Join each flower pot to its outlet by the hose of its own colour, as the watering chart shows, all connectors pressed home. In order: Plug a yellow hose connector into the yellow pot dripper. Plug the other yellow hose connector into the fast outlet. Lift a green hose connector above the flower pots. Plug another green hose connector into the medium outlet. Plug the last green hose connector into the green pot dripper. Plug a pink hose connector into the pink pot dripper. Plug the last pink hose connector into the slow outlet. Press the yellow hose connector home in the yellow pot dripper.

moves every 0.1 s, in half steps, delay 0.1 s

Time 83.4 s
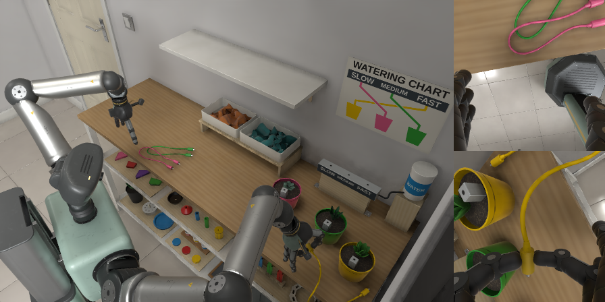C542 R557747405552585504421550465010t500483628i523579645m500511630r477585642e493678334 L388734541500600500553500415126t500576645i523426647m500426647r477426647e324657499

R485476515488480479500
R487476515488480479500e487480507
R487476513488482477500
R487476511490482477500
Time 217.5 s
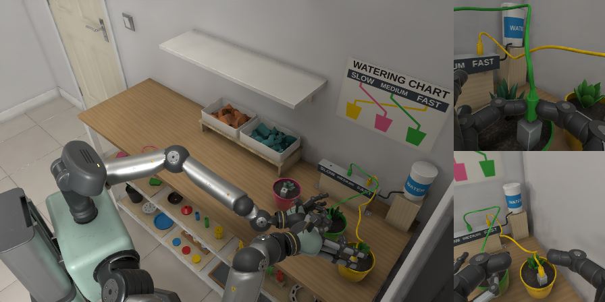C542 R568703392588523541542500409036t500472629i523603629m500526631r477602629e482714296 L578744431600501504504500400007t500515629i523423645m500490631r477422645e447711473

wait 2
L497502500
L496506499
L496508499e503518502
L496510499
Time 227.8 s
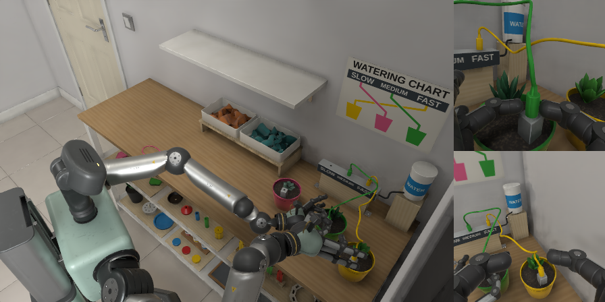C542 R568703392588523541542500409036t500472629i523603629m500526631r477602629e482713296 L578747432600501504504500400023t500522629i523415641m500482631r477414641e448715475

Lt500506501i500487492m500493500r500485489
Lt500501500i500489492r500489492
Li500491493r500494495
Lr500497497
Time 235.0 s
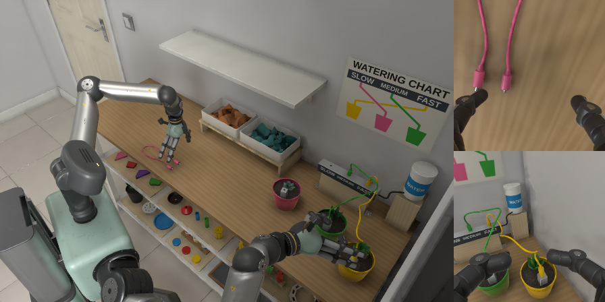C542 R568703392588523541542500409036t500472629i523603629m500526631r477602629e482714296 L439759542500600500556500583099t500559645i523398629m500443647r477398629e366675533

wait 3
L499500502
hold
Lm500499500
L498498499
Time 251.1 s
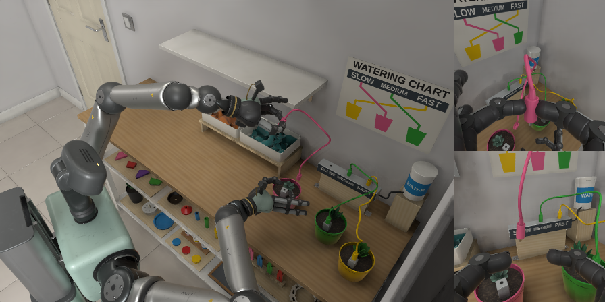C542 R543723448584506554554500416036t500472629i523603629m500526631r477602629e503699334 L535656452592538503503501400008t500515628i523423645m500490630r477423645e404652481

hold
hold
hold
hold
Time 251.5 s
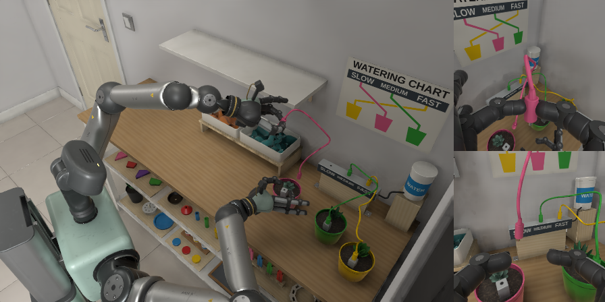C542 R543723448584506554554500416036t500472629i523603629m500526631r477602629e503699334 L535656452592538503503501400008t500515628i523423645m500490630r477423645e404652481

hold
hold
hold
hold
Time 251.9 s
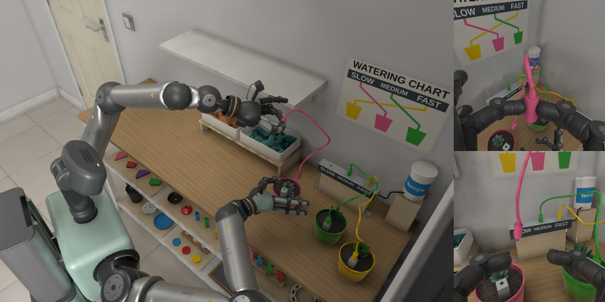C542 R543723448584506554554500416036t500472629i523603629m500526631r477602629e503699334 L535656452592538503503501400008t500515628i523423645m500490630r477423645e404652481

hold
hold
hold
hold
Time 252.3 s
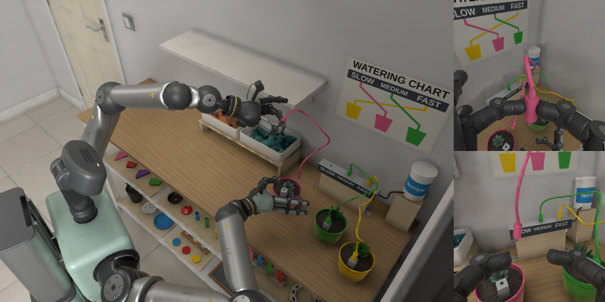C542 R543723448584506554554500416036t500472629i523603629m500526631r477602629e503699334 L535656452592538503503501400008t500515628i523423645m500490630r477423645e404652481

hold
hold
hold
hold
hold
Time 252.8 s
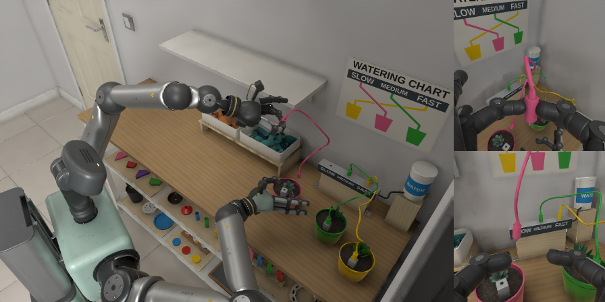C542 R543723448584506554554500416036t500472629i523603629m500526631r477602629e503699334 L535656452592538503503501400008t500515628i523423645m500490630r477423645e404652481

hold
hold
hold
hold
hold
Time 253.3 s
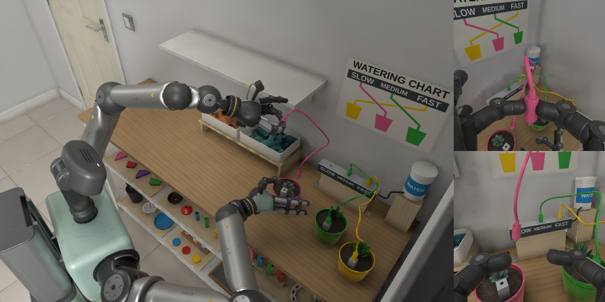C542 R543723448584506554554500416036t500472629i523603629m500526631r477602629e503699334 L535656452592538503503501400008t500515628i523423645m500490630r477423645e404652481

R495498504503502500500
R496500509506502499500
R497502518510502500500
R501504523514504501500
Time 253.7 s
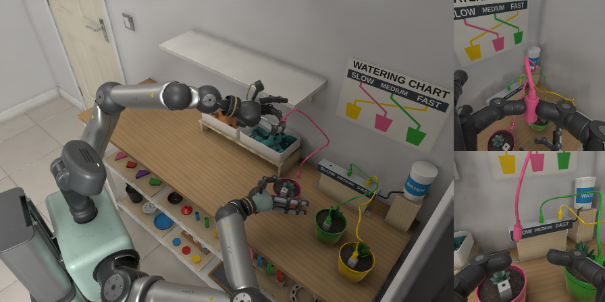C542 R543723450585503553553503415036t500472629i523603629m500526631r477602629e504699336 L535656452592538503504501400008t500515628i523423645m500490630r477423645e404652481

R504504525514506501500
R507504527517506500500
R510504530520506500500
R516500529517506500500
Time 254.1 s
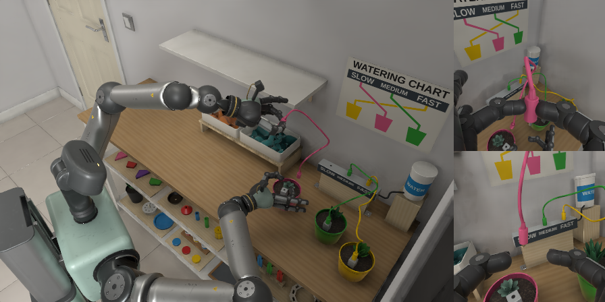C542 R545725456587497549549515414036t500472629i523603629m500526631r477602629e506698344 L535656452592538503504501400008t500515628i523423645m500490630r477423645e404652481

R523496529513504499500
R530494530510502500500 Lt500490495m500517490
R531492525
R527496517
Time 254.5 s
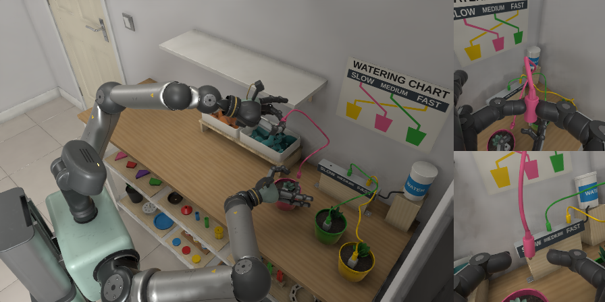C542 R552724462588493547547521414036t500472629i523603629m500526631r477602629e505692352 L535656452592538503504501400008t500515628i523423645m500490630r477423645e404652481

R520496510
R511496505
R503498502
R499498502
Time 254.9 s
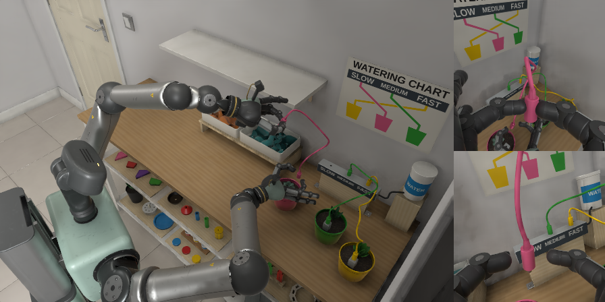C542 R556724463588493547547521414036t500472629i523603629m500526631r477602629e504690354 L535656452592538503503501400008t500515628i523423645m500490630r477423645e404652481

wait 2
R499498502t500502500m500498500
R500498503t500505500m500495500
hold
Rt500504500m500495500
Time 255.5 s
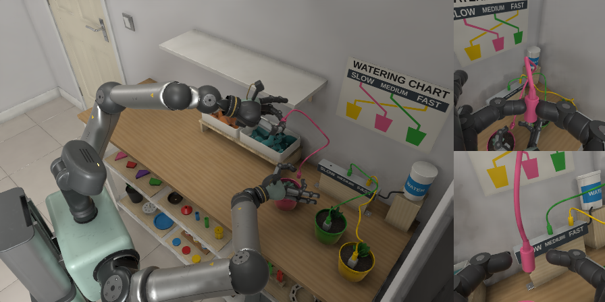C542 R556724463588493547547521414032t500474629i523603629m500523631r477602629e504690354 L535656452592538503503501400008t500515628i523423645m500490630r477423645e404652481

Rt500503500m500495500
hold
Rt500503500m500497500
Rt500503500
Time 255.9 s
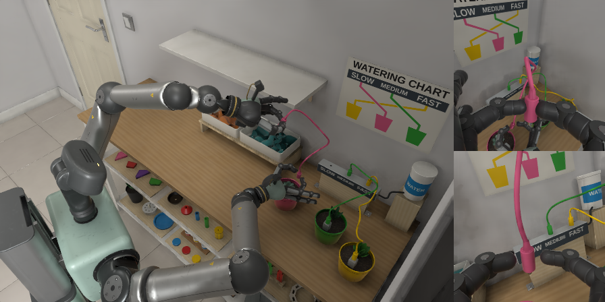C542 R556724463588493547547521414023t500478629i523603629m500518631r477602629e504690354 L535656452592538503503501400008t500515628i523423645m500490630r477423645e404652481

Rt500504500
Rt500501499m500497499
Rt500503497i500496504m500492496r500496504
Rt500502500i500500499m500498500r500501500
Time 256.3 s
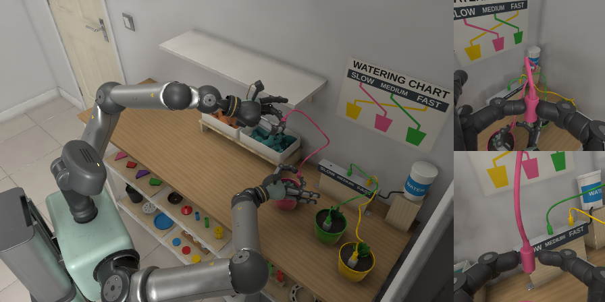C542 R556724463588493547547521414017t500480629i523602630m500515630r477602630e504690354 L535656452592538503503501400008t500515628i523423645m500490630r477423645e404652481

Rt500504501i500501499m500497501
Rt500504501i500502498m500497502
Rt500504501
Rt500502500m500498500
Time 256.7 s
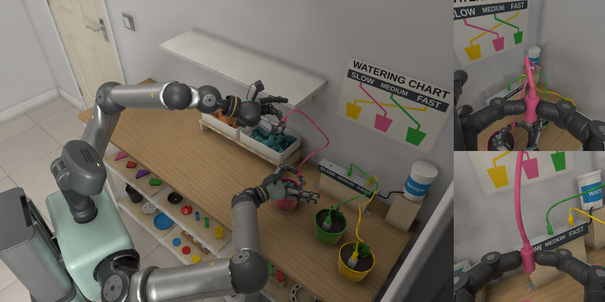C542 R556724463588493547547521414011t500484629i523603629m500512631r477601630e504690354 L535656452592538503503501400008t500515628i523423645m500490630r477423645e404652481

Rt500503497i500498502m500494496r500500499
Rt500507495i500494505m500488492r500497502
Rt500510493m500484489r500494505
Ri500494505r500494505
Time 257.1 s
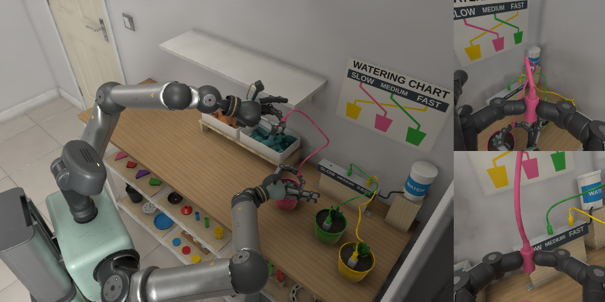C542 R556724463588493547547521414008t500485628i523599632m500511630r477596635e504690354 L535656452592538503503501400008t500515628i523423645m500490630r477423645e404652481

Rt500510495i500494505m500484491r500495503
Ri500494505r500496503
Ri500493505
Ri500493504m500484490r500495503
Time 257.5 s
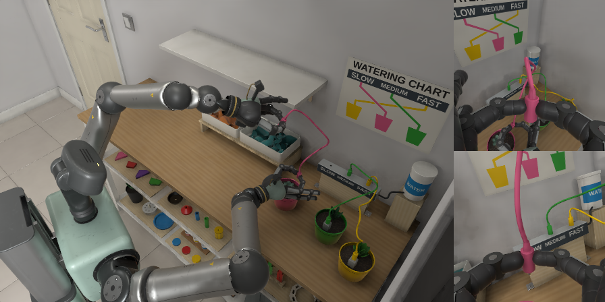C542 R556724463588493547547521414008t500485629i523592638m500511630r477591639e504690354 L535656452592538503503501400008t500515628i523423645m500490630r477423645e404652481

Ri500495503r500498501
R503498507498502499500i500494503 L496504502
R509498514497504500500i500493504r500498501 L498510503501500498500
R518498526494506501500r500496502 L502518504501498496500
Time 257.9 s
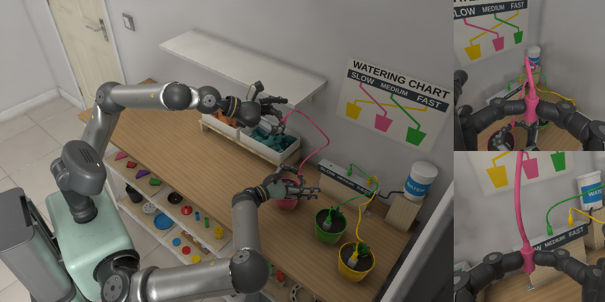C542 R558724465589494546546520414008t500485629i523585642m500511630r477588640e505692356 L535658452593538504504501400008t500515628i523423645m500490630r477423645e404652482

R527498534493510503500i500495503 L505526506500496493500
R534498542492514501500r500496502 L505534506500496490500
R539500545490514500500r500496502 L507536507500496490500
R540500547489516502500 L507536507500496490500
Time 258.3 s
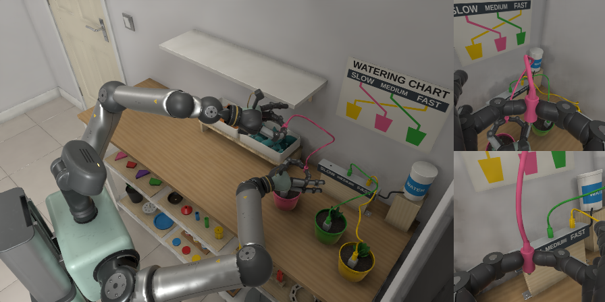C542 R565724472592497539539516409008t500485629i523580645m500511630r477584643e508698363 L537664453594533506506501400008t500515628i523423645m500490630r477423645e405653485

R540498544490516503500r500496502 L508538506501496491500
R543500543489518502500 L509538509501496491500
R543500543489518502500 L509534509500496490500
R542504545488518503500 L507536510501496488500
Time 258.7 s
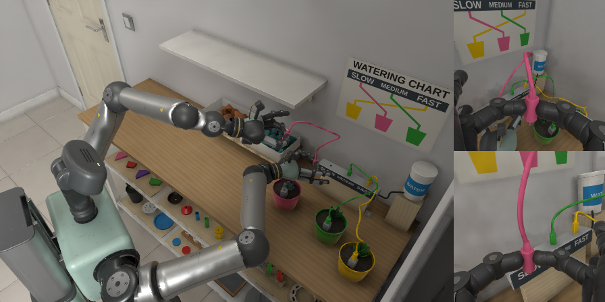C542 R575725481596502527527509404008t500485629i523580645m500511630r477580645e507704379 L540672455596526509509501400008t500515629i523423645m500490630r477423645e407655488

R541506542488518503500 L507536507501496488500
R543512533489516502500 L505538506500496490500
R546516526492512501500 L504538505501496491500
R543520516 L505532504501496491500
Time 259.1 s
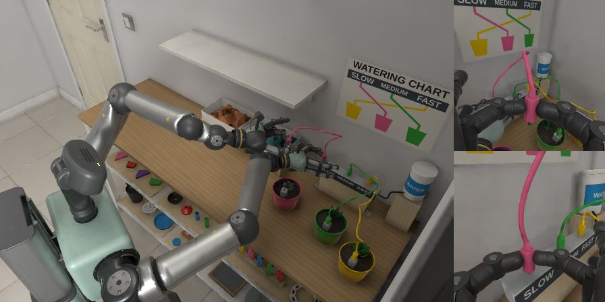C542 R587729489599507513513500401008t500485629i523580645m500511630r477579645e501709401 L542681457598518513513500401008t500515629i523423645m500490630r477423645e410659491

R535522506 L506528502500496493500
R524518498 L504520501501498496500
R514510498 L501510498501498496500
R503502500
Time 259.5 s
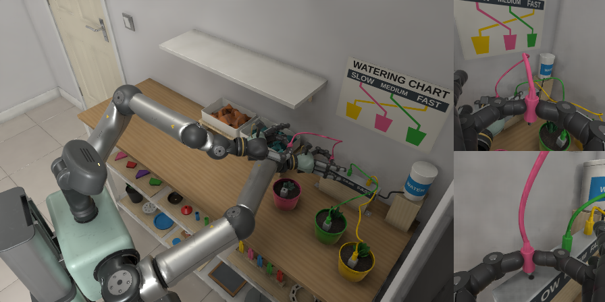C542 R593733490599507513513500401008t500485629i523580645m500511630r477579645e499711404 L544686457598514514515500401008t500515629i523423645m500490631r477423645e412661491

hold
L497498500
hold
R498498499
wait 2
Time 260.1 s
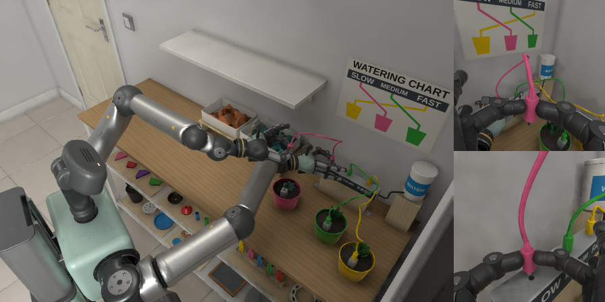C542 R593733490599506513513500401008t500485629i523580645m500511630r477579645e499712404 L544686457598514515515500401008t500515628i523423645m500490631r477423645e413661491

R498498499
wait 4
R495498496
R495500494
R496500495
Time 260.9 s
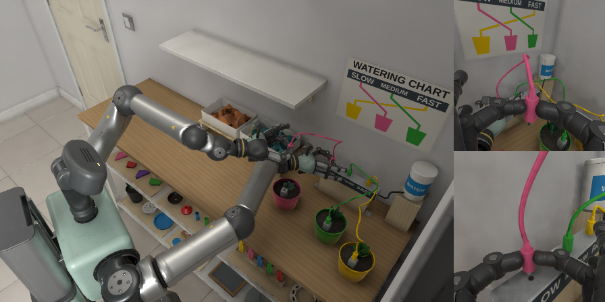C542 R593733490599506513513500401008t500485629i523580645m500511630r477579645e500712403 L544686458598514515515500401008t500515628i523423645m500490631r477423645e413661491

R497504498
R498506499
R498506499 Lm500517488
R497504498
